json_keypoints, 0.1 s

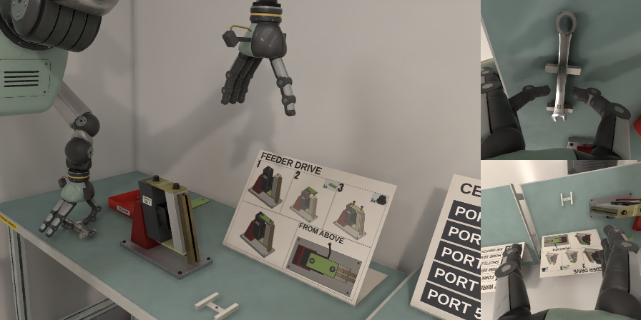R 405 -372 471, 0 0 -100, 0 100 0, 126, tips 0 -75 145, 23 74 147, 0 74 147, -23 74 147. L 307 228 14, -6 0 -100, 100 6 -6, 30, tips 0 25 128, 23 -99 132, 0 -23 131, -23 -101 130. Base. Camera -239 -937 598, 70 66 -28, 70 -71 6
{"right": {"points": [405.6, -371.6, 591.0, 405.4, -444.6, 470.9, 405.5, -298.5, 471.0], "thumb": [0.0, -75.3, 145.1], "index": [23.0, 73.6, 146.7], "middle": [0.0, 73.6, 146.7], "ring": [-23.0, 73.6, 146.7]}, "left": {"points": [313.5, 228.5, 133.5, 331.5, 229.8, 12.3, 281.6, 226.9, 15.2], "thumb": [0.0, 24.8, 128.5], "index": [23.0, -99.0, 132.4], "middle": [0.0, -23.0, 130.8], "ring": [-23.0, -101.3, 130.3]}, "base": [0.0, 0.0, 0.000]}

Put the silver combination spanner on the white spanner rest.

{"left": {"points": [312.3, 226.4, 136.1, 332.1, 227.4, 15.1, 282.5, 224.6, 17.2], "thumb": [0.0, 24.7, 128.5], "index": [23.0, -103.0, 129.4], "middle": [0.0, -23.1, 130.7], "ring": [-23.0, -102.5, 129.1]}, "base": [-0.1, 0.0, 0.000]}
